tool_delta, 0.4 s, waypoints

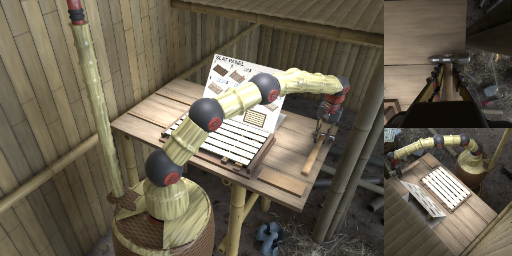R 586 910 1101, -2 100 0, 84 1 -54, 24. Base. Camera 1713, -1 61 80, 100 2 0

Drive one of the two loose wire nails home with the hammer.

R500500500500500500476 B500500500
